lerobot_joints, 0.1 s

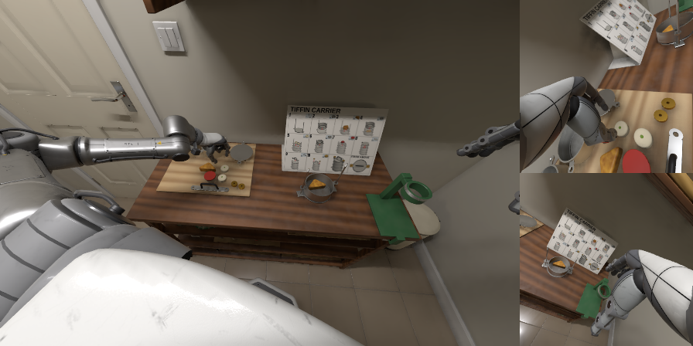R joints 58 82 -20 126 -93 89 -137, 463 -250 423, 0 0 -100, 97 25 0, 104, tips 9 -10 133, 25 112 135, 7 113 135, -11 113 131. L joints 8 83 -33 123 49 -36 32, 529 413 112, 5 -3 -100, -92 38 -6, 25, tips 14 -22 134, 16 -80 135, 7 -47 80, -11 -44 71. Torso joints 727. Base. Head 25 51. Camera 123 33 660, 57 27 -78, 43 -90 0
{"right_j1.pos": 58.1, "right_j2.pos": 81.8, "right_j3.pos": -19.9, "right_j4.pos": 126.1, "right_j5.pos": -92.6, "right_j6.pos": 89.1, "right_j7.pos": -136.7, "right_grip.pos": 100, "right_thumb_x.pos": 8.8, "right_thumb_y.pos": -9.9, "right_thumb_z.pos": 133.1, "right_index_x.pos": 24.9, "right_index_y.pos": 112.3, "right_index_z.pos": 134.9, "right_middle_x.pos": 6.5, "right_middle_y.pos": 112.7, "right_middle_z.pos": 135.3, "right_ring_x.pos": -11.4, "right_ring_y.pos": 113.1, "right_ring_z.pos": 131.3, "left_j1.pos": 8.0, "left_j2.pos": 83.1, "left_j3.pos": -33.4, "left_j4.pos": 123.2, "left_j5.pos": 49.2, "left_j6.pos": -35.5, "left_j7.pos": 31.7, "left_grip.pos": 24, "left_thumb_x.pos": 13.9, "left_thumb_y.pos": -22.0, "left_thumb_z.pos": 134.2, "left_index_x.pos": 16.3, "left_index_y.pos": -79.5, "left_index_z.pos": 135.3, "left_middle_x.pos": 6.8, "left_middle_y.pos": -46.5, "left_middle_z.pos": 79.7, "left_ring_x.pos": -10.8, "left_ring_y.pos": -43.7, "left_ring_z.pos": 70.9, "t1.pos": 727.5, "forward.pos": 0.0, "left.pos": 0.0, "turn_left.pos": 0.0, "pan.pos": 25.2, "tilt.pos": 51.0}

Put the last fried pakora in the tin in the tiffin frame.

{"right_j1.pos": 58.2, "right_j2.pos": 81.7, "right_j3.pos": -20.0, "right_j4.pos": 126.1, "right_j5.pos": -92.7, "right_j6.pos": 89.2, "right_j7.pos": -136.7, "right_grip.pos": 100, "right_thumb_x.pos": 8.8, "right_thumb_y.pos": -9.9, "right_thumb_z.pos": 133.1, "right_index_x.pos": 24.9, "right_index_y.pos": 112.2, "right_index_z.pos": 134.9, "right_middle_x.pos": 6.5, "right_middle_y.pos": 112.7, "right_middle_z.pos": 135.4, "right_ring_x.pos": -11.4, "right_ring_y.pos": 113.0, "right_ring_z.pos": 131.4, "left_j1.pos": -4.1, "left_j2.pos": 84.3, "left_j3.pos": -24.0, "left_j4.pos": 122.4, "left_j5.pos": 39.0, "left_j6.pos": -36.6, "left_j7.pos": 47.0, "left_grip.pos": 24, "left_thumb_x.pos": 13.3, "left_thumb_y.pos": -22.4, "left_thumb_z.pos": 133.9, "left_index_x.pos": 16.2, "left_index_y.pos": -79.2, "left_index_z.pos": 135.3, "left_middle_x.pos": 6.6, "left_middle_y.pos": -47.0, "left_middle_z.pos": 80.3, "left_ring_x.pos": -10.8, "left_ring_y.pos": -43.7, "left_ring_z.pos": 71.0, "t1.pos": 727.5, "forward.pos": 0.3, "left.pos": -0.1, "turn_left.pos": 0.0, "pan.pos": 25.2, "tilt.pos": 51.0}
